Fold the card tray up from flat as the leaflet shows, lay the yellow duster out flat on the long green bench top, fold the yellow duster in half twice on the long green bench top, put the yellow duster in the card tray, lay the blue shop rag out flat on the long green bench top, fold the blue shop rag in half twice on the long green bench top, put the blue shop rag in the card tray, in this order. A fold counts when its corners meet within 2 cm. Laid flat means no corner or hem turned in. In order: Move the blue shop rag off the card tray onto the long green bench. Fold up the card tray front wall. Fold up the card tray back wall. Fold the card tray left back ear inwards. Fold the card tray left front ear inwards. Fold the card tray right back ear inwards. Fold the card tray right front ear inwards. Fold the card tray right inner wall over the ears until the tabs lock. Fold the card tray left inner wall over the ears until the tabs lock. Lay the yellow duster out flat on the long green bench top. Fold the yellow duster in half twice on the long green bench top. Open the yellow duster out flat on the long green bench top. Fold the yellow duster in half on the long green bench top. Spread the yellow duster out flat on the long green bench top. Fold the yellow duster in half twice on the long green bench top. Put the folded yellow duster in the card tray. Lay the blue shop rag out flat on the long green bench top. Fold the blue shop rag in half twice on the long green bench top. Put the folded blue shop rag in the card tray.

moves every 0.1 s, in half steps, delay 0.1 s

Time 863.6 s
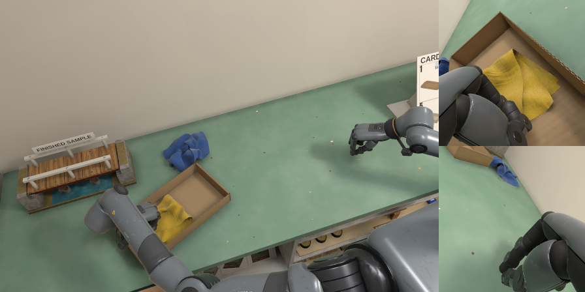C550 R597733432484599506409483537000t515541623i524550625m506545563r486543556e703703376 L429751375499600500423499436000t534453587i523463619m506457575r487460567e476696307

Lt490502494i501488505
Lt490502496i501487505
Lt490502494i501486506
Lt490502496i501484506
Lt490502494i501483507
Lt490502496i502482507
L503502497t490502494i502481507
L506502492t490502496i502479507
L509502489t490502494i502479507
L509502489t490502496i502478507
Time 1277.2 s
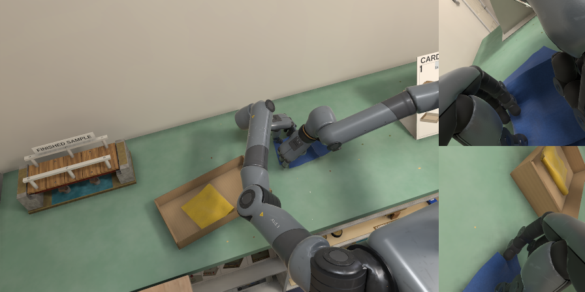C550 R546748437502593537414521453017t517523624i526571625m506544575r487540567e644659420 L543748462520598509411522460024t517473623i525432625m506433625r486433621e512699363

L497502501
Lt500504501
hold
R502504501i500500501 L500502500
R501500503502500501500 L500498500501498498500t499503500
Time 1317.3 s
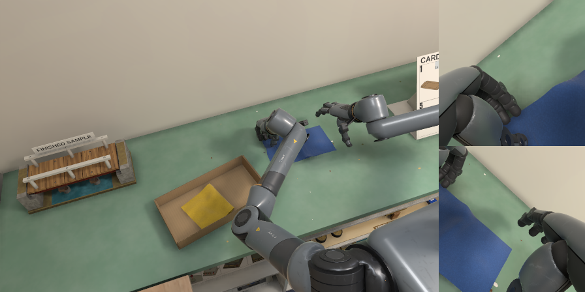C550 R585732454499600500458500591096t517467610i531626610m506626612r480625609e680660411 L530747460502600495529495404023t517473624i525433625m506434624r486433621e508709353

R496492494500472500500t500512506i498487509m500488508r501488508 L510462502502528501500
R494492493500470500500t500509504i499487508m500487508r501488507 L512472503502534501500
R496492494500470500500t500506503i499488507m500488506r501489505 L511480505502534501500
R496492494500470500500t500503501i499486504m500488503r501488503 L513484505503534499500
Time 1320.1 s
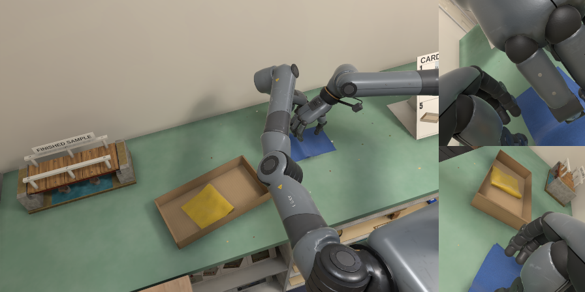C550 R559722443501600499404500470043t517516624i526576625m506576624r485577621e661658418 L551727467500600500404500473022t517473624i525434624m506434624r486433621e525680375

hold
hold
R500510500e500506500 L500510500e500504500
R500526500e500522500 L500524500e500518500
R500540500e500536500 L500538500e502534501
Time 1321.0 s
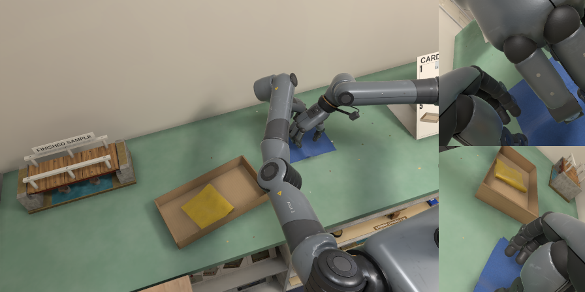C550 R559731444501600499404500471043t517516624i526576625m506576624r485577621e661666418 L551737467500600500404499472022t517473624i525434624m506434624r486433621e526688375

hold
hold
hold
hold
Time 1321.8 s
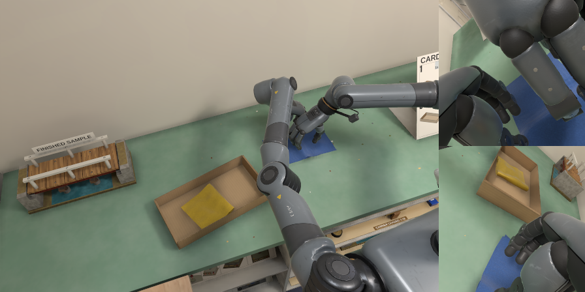C550 R559733443501600499404500471043t517516624i526576625m506576624r485577621e661669418 L551740467500600500404499472029t517476624i526430624m506430624r485430621e525691375

L503530499
L500526500502502501500
L500520500
L502514501
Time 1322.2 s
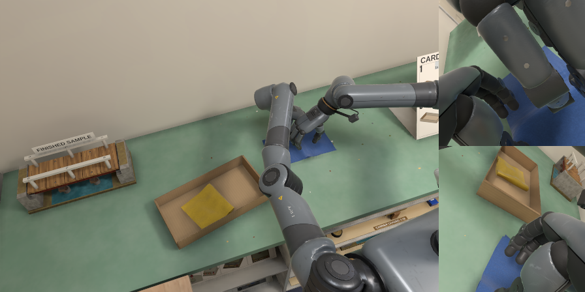C550 R559733443501600499404500471043t517516624i526576625m506576624r485577621e661669418 L551746467499600500404500473043t517483624i526423624m506423624r485423621e527693375

L500508500
hold
hold
L500504500
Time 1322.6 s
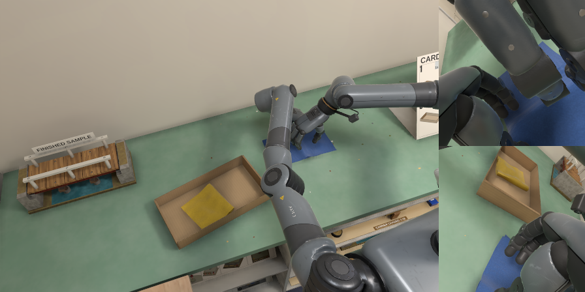C550 R559733443501600499404500471043t517516624i526576625m506576624r485577621e661669418 L551748467499600500404499473043t517483624i526423624m506423624r485423621e528694375

L500510500
L501514498
L501516498
L500516500
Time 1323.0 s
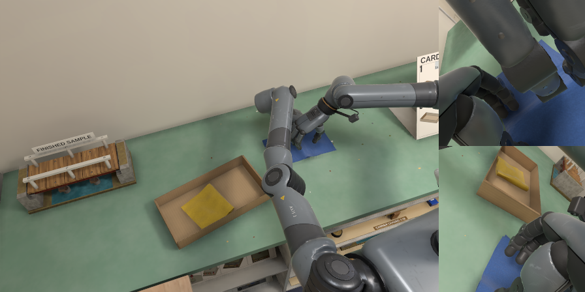C550 R559733443501600499404500471043t517516624i526576625m506576624r485577621e661669418 L551750467499600501404500473043t517483624i526424624m506424624r485423621e529694375

L500514500
L498512499i500499501
L498510499
Lt500499500
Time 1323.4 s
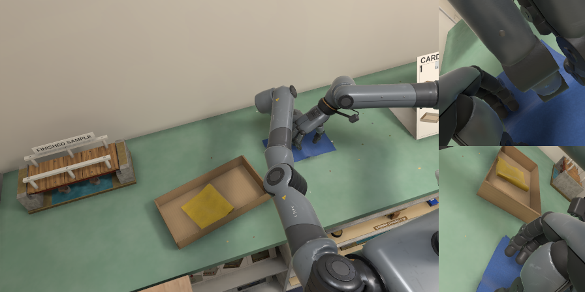C550 R559733443501600499404500471043t517516624i526576625m506576624r485577621e661669418 L551750467499600501404500473043t517484624i526424624m506424624r485423621e529693375

Lt500499500
hold
Lt501499500i500498500
hold
Lt501498500
hold
Li500498501
hold
L500508500
hold
Li500497500
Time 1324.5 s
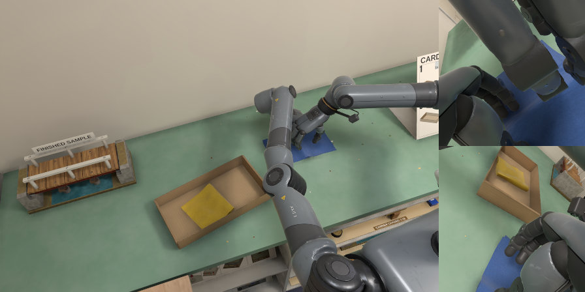C550 R559733443501600500404500471043t517516624i526576625m506576624r485577621e661669418 L551749467500600501404500473042t517482624i526424625m506423624r485423621e529693375

hold
Lt499500500
hold
L500510500498500499500t500501500
Lt500501500
L500508500500500500500
L498508499
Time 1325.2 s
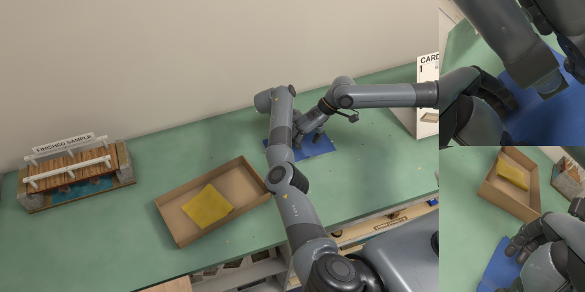C550 R559733443501600500404500471043t517516624i526576625m506576624r485577621e661669418 L551750467500600500404500473043t517482623i526423625m506423624r485423621e531692376

hold
hold
Lt500501500
hold
Lt500496500i500505500m500505500r500505500
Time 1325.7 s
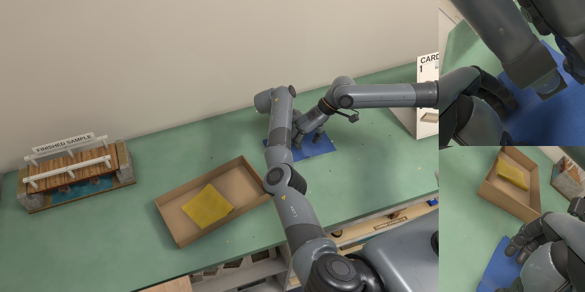C550 R559733443501600499404500471043t517516624i526576625m506576624r485577621e661669418 L551750467500600501404501473043t517483623i526422625m506423624r485423621e529693375

hold
Lr500505500
L498510499t500496500i499506500m500505500r500505500
Lt500496500m500505500r500505500
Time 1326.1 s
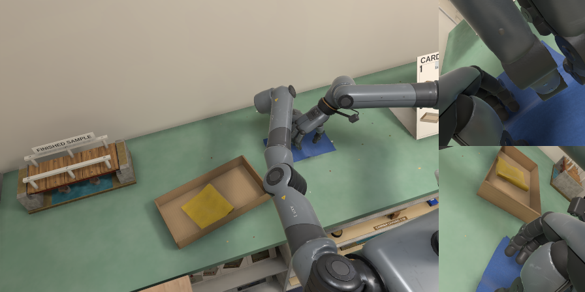C550 R559733443501600499404500471043t517516624i526576625m506576624r485577621e661669418 L551750467501600501404501473036t517480623i526426625m506428624r485428621e529693375

Li499506500r500505500
L498510499t500496500i499506500m500505500r500505500
Lt500496500i499506500m500505500r500505500
Lt500496500i499506500r500505500
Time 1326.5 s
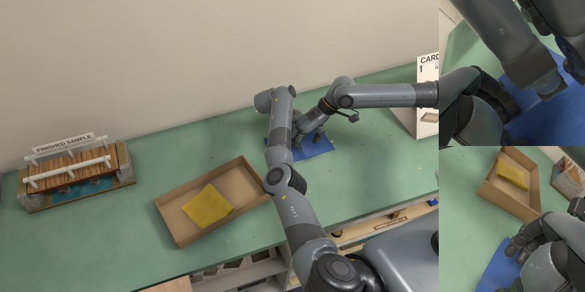C550 R559733443501600499404500471043t517516624i526576625m506576624r485577621e661669418 L552750467501600501404501473027t516477624i525432625m506434624r486434621e529693375

Lt500495500i499506500m500505500r500505500
Lt501495500i499506500m500505500r500505500
L496508498t501495500i499507499m500505500r500505500
Lt500495500i499507499m500505500r500505500
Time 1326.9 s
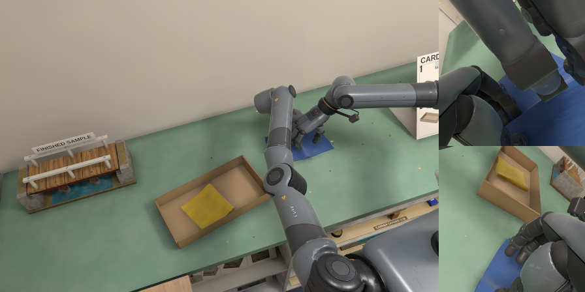C550 R559733443501600499404500471043t517516624i526576625m506576624r485577621e661669418 L552749467501600501404501473016t517472624i525438625m506440624r486440621e529693375

Lt500495500i499506500m500505500r500505500
Lt500495500i500504500m500505500r500505500
Lt500495500i500505500m500505500r500505500
Lt500494500i499506500m500505500r500505500
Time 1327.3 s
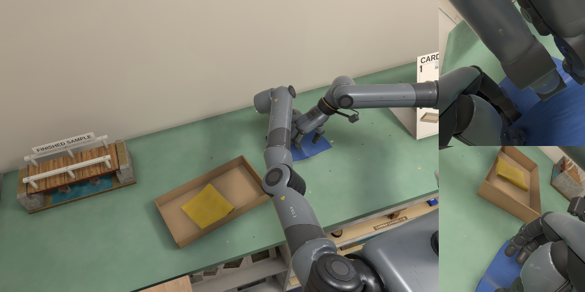C550 R559733443501600499404500471043t517516624i526576625m506576624r485577621e661669418 L551749467500600501404501473005t517467624i524445625m506446625r487446621e529694375

Lt500493500m500505500r500505500
Lt500492499i499506498m500506499
Lt501493498m500503499
Lt502486496i499508497m500505498
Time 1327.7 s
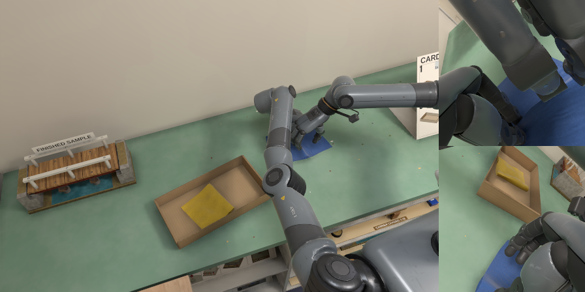C550 R559733443501600500404500471043t517516624i526576625m506576624r485577621e661669418 L551749467500600501404501473001t516466625i524449625m506449626r487452621e529694375

L498510499t502478493i499511496m500507497
Lt503477493i499511496
hold
Lm500507496
L499502502
L497500501
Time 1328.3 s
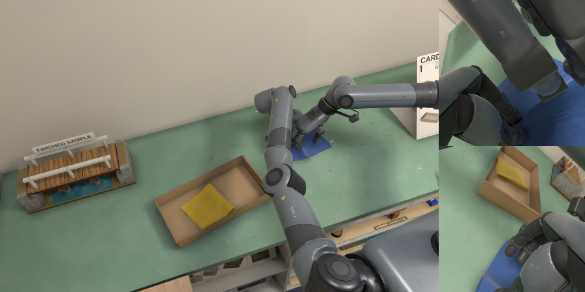C550 R559733443501600499404500471043t517516624i526576625m506576624r485577621e661669418 L552749467500600501404501473000t516465625i524449625m506449626r487452621e529694375

L498500499
R500500500 L499492497499498502500
L500482496503498503500
L500480496507500503500
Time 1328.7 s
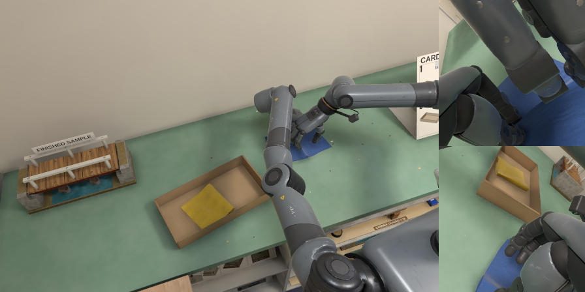C550 R559733443501600499404500471043t517516624i526576625m506576624r485577621e661669418 L551749467500600500404500473000t516465625i524449625m506448626r487452621e528694375

L500482494512500503500
L500484494512500503500
L502486494512500503500
L502488496509500504500
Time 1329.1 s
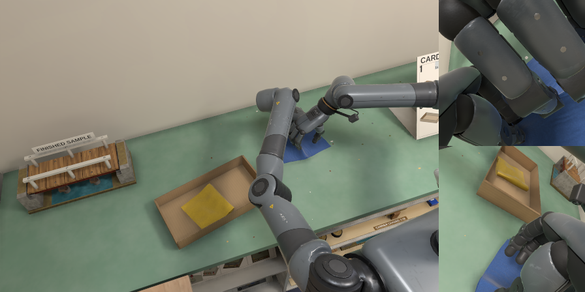C550 R559733443501600499404500471043t517516624i526576625m506576624r485577621e661669418 L551745466497600508404499472000t516465625i524449625m506448626r487452621e519700371

L502492496506500502500
L501496498
hold
hold
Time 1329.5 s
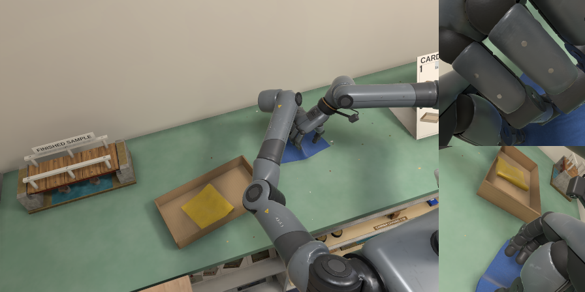C550 R559733443501600499404500471043t517516624i526576625m506576624r485577621e661669418 L551743465495599512404499472000t516465625i524449625m506448626r487452621e516702369

hold
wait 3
L500498500498500499500
L500496500494500498500
L502494501489500495500
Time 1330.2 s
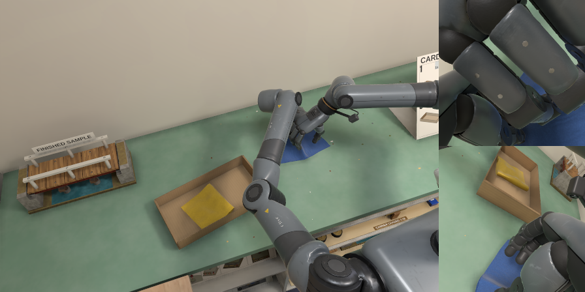C550 R559733443501600499404500471043t517516624i526576625m506576624r485577621e661669418 L552743465496599512404499472000t516465625i524450625m506448626r487452621e516701369

L502492501486500496500
L500492500486500496500
L501494498484500496500
L500494500484500496500
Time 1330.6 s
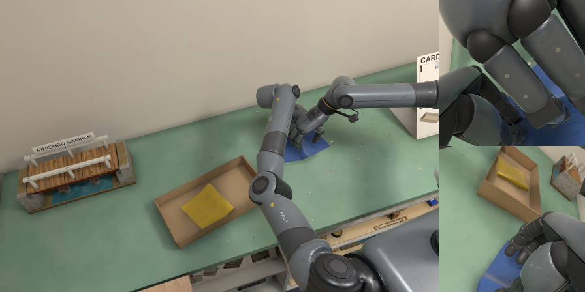C550 R559733443501600499404500471043t517516624i526576625m506576624r485577621e661669418 L552741465499600503404499472000t516465625i524450625m506448626r487452621e521697372

L500492500486500496500
L501492498489500495500
L502494496491500496500e557452515
L500498494e548460514
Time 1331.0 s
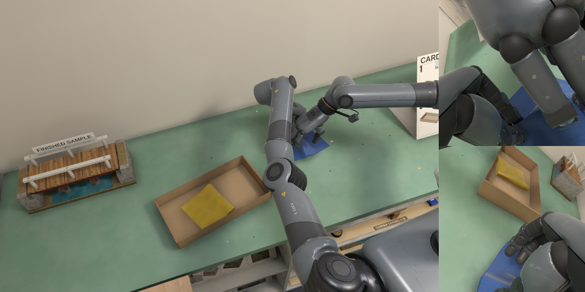C550 R559733443501600499404500471043t517516624i526576625m506576624r485577621e661669418 L552740465502600492404500473000t516465625i524450625m506448626r487452621e530688377

L500498496e532476507
hold
Le507498503
L499500502499500502500
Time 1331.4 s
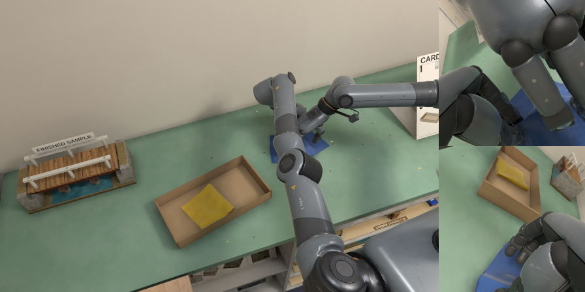C550 R559733443501600499404500471043t517516624i526576625m506576624r485577621e661668418 L552740464503599490404500473000t516465625i524450625m506448626r487452621e538682378

L500498500e497500501
hold
hold
hold
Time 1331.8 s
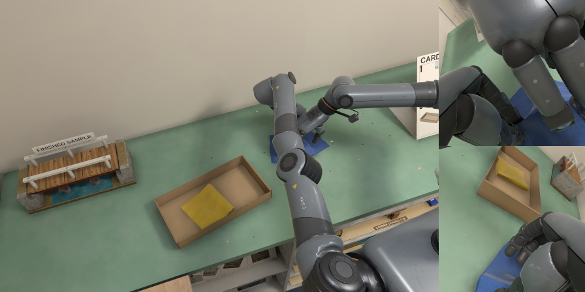C550 R559733443501600499404500471043t517516624i526576625m506576624r485577621e661668418 L552740464502599490404499473000t516465625i524450625m506448626r487452621e538682378

hold
hold
hold
hold
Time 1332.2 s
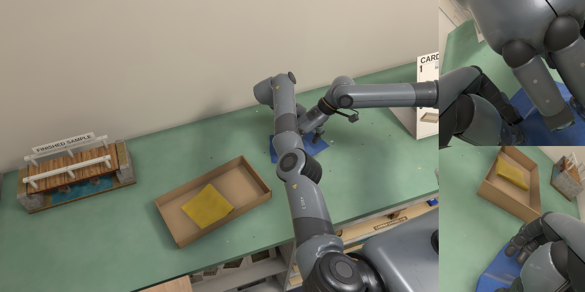C550 R559733443501600499404500471043t517516624i526576625m506576624r485577621e661668418 L552740464502599490404500473000t516465625i524450625m506448626r487452621e538682378

hold
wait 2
R502500496502498501500 L502496496496500498500
R502500490506498502500 L503492493494500498500e500498500
R504500486507500503500 L503488488493500497500e493500501
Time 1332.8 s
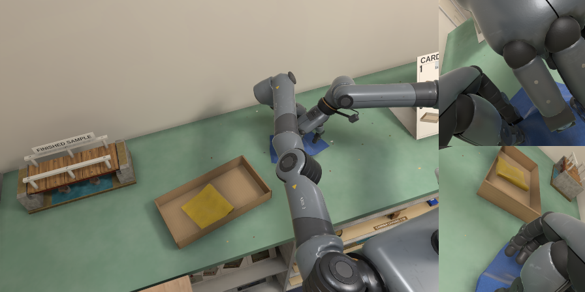C550 R559733443500600500405500470043t517516624i526576625m506576624r485577621e661668418 L552739464503599489404500473000t516465625i524450625m506448626r487452621e537682378

R504498484507500503500 L504480484489500495500e480508496
R503498482509500504500 L503480482489500495500
R504502480509500504500 L502484484488500497500
R504500484509500504500 L504482486488498497500e509486499
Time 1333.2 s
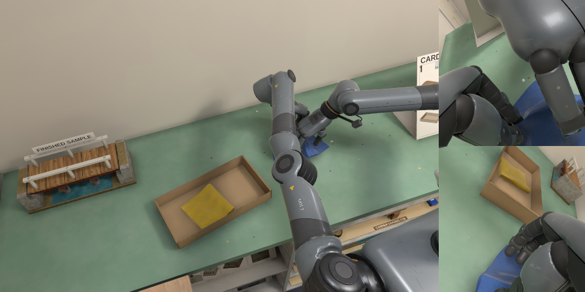C550 R560733440498600506405500470043t517516624i526576625m506576624r485577621e665667417 L553736460505598482404500473000t516465625i524450625m506448626r487452621e535683378

R505502487508500501500 L505484487491500496500
R503500488506500502500 L505486489493500497500e513486501
R501498492504500502500 L499492491494500498500
R500500494 L500496494
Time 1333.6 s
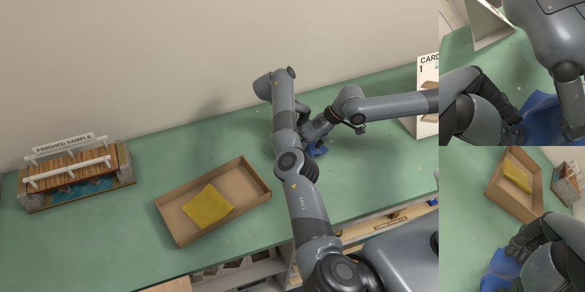C550 R560733437496599512405500470043t517516624i526576625m506576624r485577621e668666415 L554733458508597475404500472000t516465625i524450625m506448626r487452621e536680378

hold
hold
L500500500
hold
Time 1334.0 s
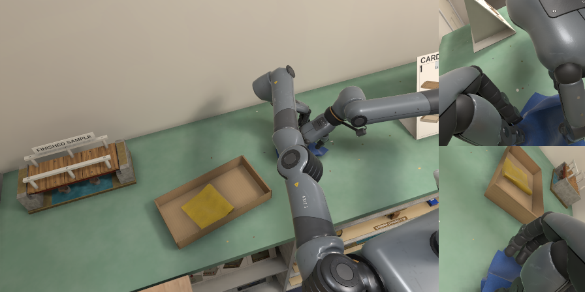C550 R560733437496599513405500470043t517516624i526576625m506576624r485577621e668666415 L554732457508596474404501472000t516465625i524450625m506448626r487452621e538679379

hold
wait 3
R500502500504500502500 L500500504502500501500e464528492
R501504498508500501500 L500500506506500502500
R502508496510500502500 L497502503511500505500
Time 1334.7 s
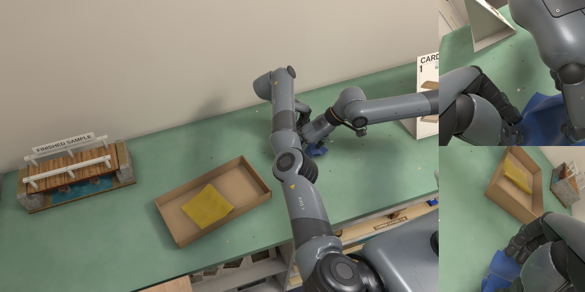C550 R561733437495599514405500470043t517516624i526576625m506576624r485577621e669666415 L554732458507597475404500472000t516465625i524450625m506448626r487452621e535681378

R502510496514500504500 L499500502514500504500
R503510497516500504500e510494496 L500500500516500504500
R503508497514500504500 L502500501516500504500e470536483
R503508497513500505500 L500502500514500504500
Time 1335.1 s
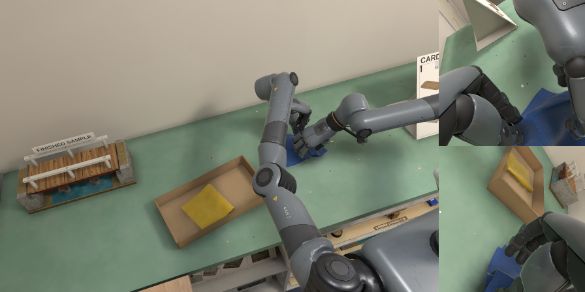C550 R561735437493597524405501470043t517516624i526576625m506576624r485577621e671665414 L554732458503599485404499472000t516465625i524450625m506448626r487452621e523691374

R502510496511500505500 L499500502512500503500
R501508498509500504500 L499500502509500504500
R502506496506500500500 L500500500506500502500
hold
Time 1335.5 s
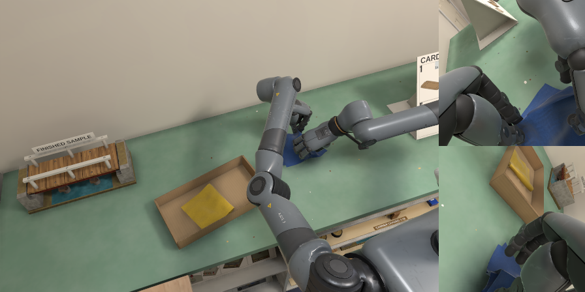C550 R561737436490594531405500470043t517516624i526576625m506576624r485577621e672666414 L554733459501600493404499472000t516465625i524450625m506448626r487452621e519696372

L500498500502500501500
hold
L500500500
hold
hold
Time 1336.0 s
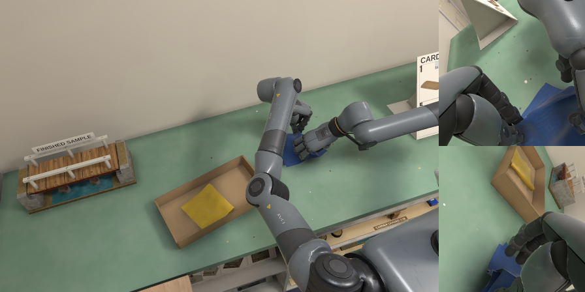C550 R561737436491594532405501470043t517516624i526576625m506576624r485577621e673666414 L554733459501600494404499472000t516465625i524450625m506448626r487452621e518697371

hold
hold
hold
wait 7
R498502504t500503500i500497500m500498501r500497500 L500500500
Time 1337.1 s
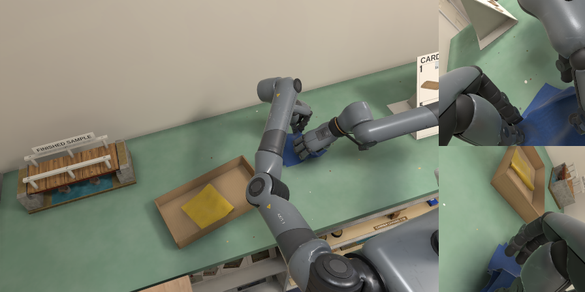C550 R561737436491594532405501470043t517516624i526576625m506576624r485577621e673666414 L554733459501600494404499472000t516465625i524450625m506448626r487452621e518697371

R496504509t500506500i500495500m500496501r500495500 L500502500
R495508513i500495500m500495500 L499504502
R493510517501500503500t500505500i500496500m500495500r500495500
R493514512t500504499m500498499 L499502502
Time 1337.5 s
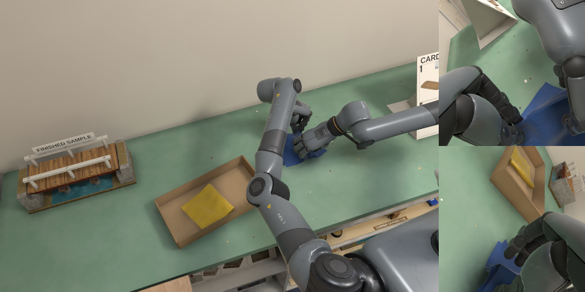C550 R560738438491594532405501470034t517521624i526572625m506572625r485573621e672667414 L553733459501600494404499472000t516465625i524450625m506448626r487452621e518697371

R496516509t500502500m500499500r500498500 L500504500501500498500
R497518507 L500504500
R497518507t500499500 L497504501
R499518508
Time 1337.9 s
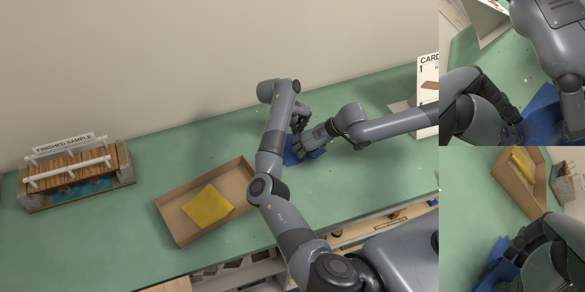C550 R559742440490594532405500470030t517524624i526570625m506571625r485570621e670669415 L553734459501600495404500472000t516465625i524450625m506448626r487452621e518697371

R500518506 L499502502
R498514504
R499508502 L502502501
R500504500
